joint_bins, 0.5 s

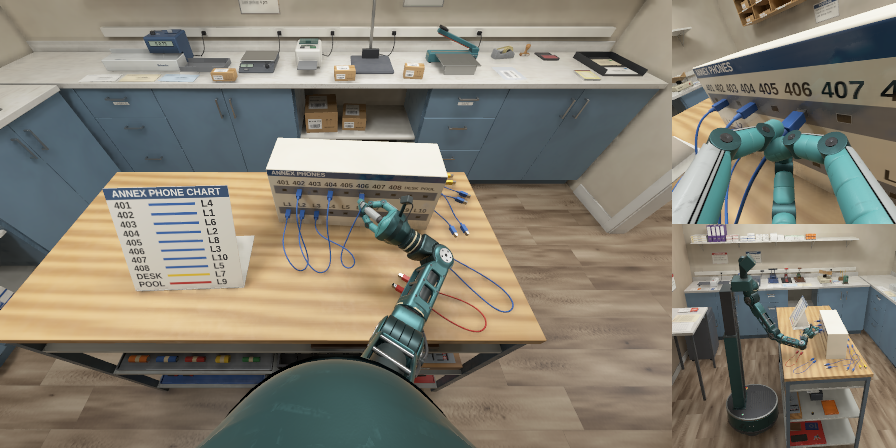R joints 33 31 58 115 -99 43, 628 -79 155, 81 59 -5, 38 -58 -72, 4, tips 0 -9 153, -9 -5 134, -10 6 152. Torso joints 697. Base. Head 0 50. Camera 107 0 688, 64 0 -77, 0 -100 0

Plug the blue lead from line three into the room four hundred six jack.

126 138 110 127 127 120 0 128 128 128 128 128 128 128 128 128 128 128 128 128 128 128
